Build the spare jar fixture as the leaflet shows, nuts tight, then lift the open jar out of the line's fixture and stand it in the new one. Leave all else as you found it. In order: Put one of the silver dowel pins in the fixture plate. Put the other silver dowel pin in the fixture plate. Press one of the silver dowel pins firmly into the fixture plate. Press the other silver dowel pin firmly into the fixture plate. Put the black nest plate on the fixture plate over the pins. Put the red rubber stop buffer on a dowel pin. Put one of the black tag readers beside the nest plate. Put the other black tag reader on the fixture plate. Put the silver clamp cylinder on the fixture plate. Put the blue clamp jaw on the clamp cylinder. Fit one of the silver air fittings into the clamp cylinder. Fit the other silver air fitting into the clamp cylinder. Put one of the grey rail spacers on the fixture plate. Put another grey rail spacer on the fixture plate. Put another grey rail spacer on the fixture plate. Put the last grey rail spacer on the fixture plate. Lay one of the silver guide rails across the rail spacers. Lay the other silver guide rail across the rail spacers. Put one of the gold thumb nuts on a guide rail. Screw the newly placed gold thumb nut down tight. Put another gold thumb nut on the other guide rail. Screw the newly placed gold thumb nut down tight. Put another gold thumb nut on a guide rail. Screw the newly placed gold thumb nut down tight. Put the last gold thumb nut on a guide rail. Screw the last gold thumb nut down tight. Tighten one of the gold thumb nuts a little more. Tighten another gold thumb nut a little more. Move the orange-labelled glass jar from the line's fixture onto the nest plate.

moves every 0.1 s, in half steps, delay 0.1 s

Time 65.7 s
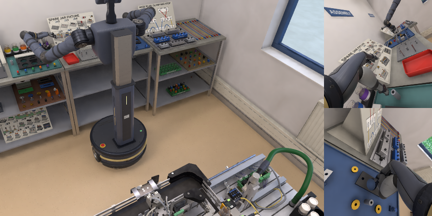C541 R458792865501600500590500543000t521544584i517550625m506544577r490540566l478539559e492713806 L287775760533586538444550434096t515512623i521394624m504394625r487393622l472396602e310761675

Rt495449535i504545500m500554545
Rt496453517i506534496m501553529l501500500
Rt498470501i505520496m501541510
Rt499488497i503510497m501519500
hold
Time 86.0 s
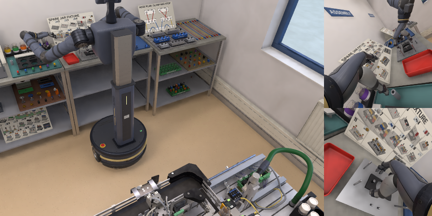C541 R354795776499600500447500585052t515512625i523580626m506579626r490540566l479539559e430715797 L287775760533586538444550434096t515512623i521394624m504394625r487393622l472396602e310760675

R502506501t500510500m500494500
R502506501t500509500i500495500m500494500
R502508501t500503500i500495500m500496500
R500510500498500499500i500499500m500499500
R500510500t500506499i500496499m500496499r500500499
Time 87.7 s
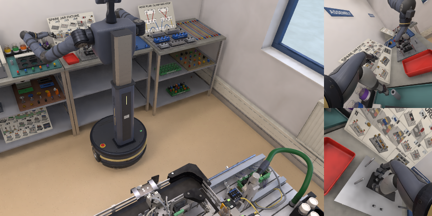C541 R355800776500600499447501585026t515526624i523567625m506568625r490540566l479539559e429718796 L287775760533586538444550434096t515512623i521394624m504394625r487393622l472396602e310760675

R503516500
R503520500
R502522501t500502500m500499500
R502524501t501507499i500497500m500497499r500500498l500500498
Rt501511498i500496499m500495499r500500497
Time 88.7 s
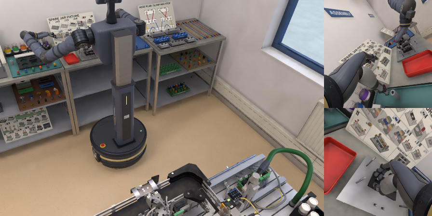C541 R355801775499600498447501585018t514530623i523564624m506563624r490540561l479540555e429719796 L288775759532586539444550434096t515512623i521394624m504394625r487393622l472396602e310760675

Rt502501501m500503501r500501498
Rt502500501i500503501r500501499
R503524505503502497500r500501501l500500501
Rt502499501r500500502l500499502
R501524506m500502501r500500503l500499503
hold
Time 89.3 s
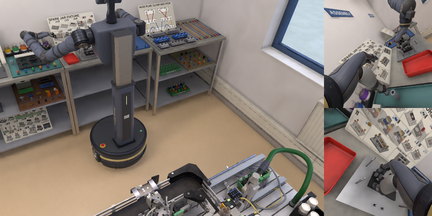C541 R355801775500600499447501585020t514529624i523563624m506565625r490541561l479540555e429718796 L288775759532586539444550434096t515512623i521394624m504394625r487393622l472396602e310760675

Ri501503501r500500502
R499498504500500500500t501499500r500500502l500500501
R500490503
R500468503503500500500t500498500i500502500m500502500r500500502l500500502
R502434501r500500502
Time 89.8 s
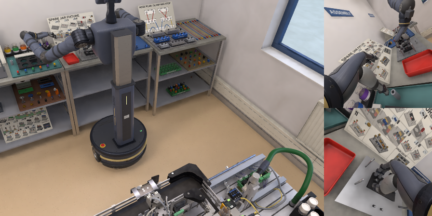C541 R354799776501600498447502585023t515528624i524566625m506566625r490541564l478539557e429716797 L287776760533586538444550434096t515512623i521394624m504394625r487393622l472396602e310760675

R506418505502502501500i500501500
R519428515502504501500r500499501l501500501
R536450532500504500500t500496500i500504500m500504500
R557476551498508499500i500504500
R569490561500510500500
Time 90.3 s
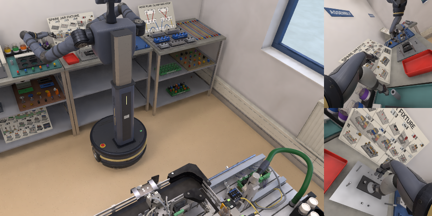C541 R360782781500600500450500587029t515525624i524569625m506569625r490540566l479539559e440705802 L287775759533586538444550434096t515512623i521394624m504394625r487393622l472396602e310760675

R573494562500510500500
R573498559500510500500
R573504559501508498500
R573504562501508498500
R575502563500510500500
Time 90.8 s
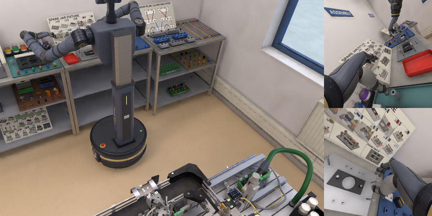C541 R381781798500600500458500591033t515523624i524571625m506572625r490540566l479539559e463703808 L287775760533586538444550434096t515512623i521394624m504394625r487393622l472396602e310760675

R573500566500510500500
R569502571498510499500
R563502574498510499500
R558502580500510500500
R553502584501510498500e555498493
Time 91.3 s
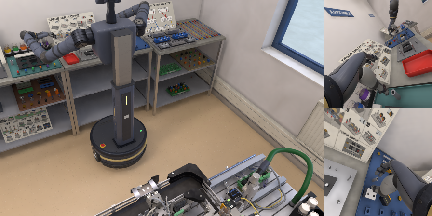C541 R400782818500600499467501594033t515523624i524571625m506572625r490540566l479539559e485704807 L287775760533586538444550434096t515512623i521394624m504394625r487393622l472396602e310760675

R551502580501510498500
R550502579502510501500
R551504580502512501500
R551510574500510500500
R547520566500508500500
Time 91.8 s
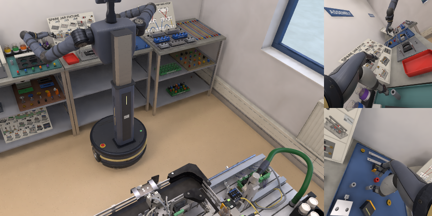C541 R414782840500600500476500597033t515523624i524571625m506572625r490540566l479539559e496705805 L287775760533586538444550434096t515512623i521394624m504394625r487393622l472396602e310760675

R534534550500506500500e507508498
R517548527
R504550508503502500500
R499542502
R500526500
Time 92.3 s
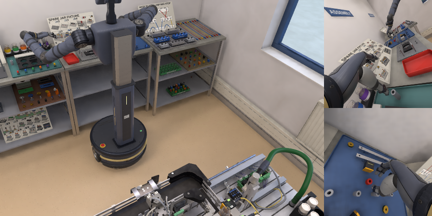C541 R420794849500600500480500598033t515523624i524571625m506572625r490540566l479539559e495710806 L287775760533586538444550434096t515512623i521394624m504394625r487393622l472396602e310761675

hold
hold
hold
R498500499
R500502500
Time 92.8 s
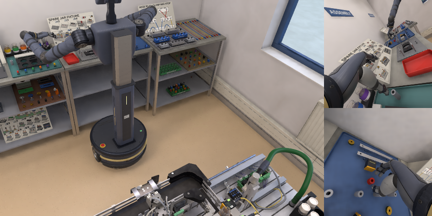C541 R420796849500600500480500598033t515523624i524571625m506572625r490540566l479539559e495710806 L287775760533586538444550434096t515512623i521394624m504394625r487393622l472396602e310761675

R500506500500502500500
R500510500500506500500
R497514500499508502500
R497518500499510502500
R499520502500510500500
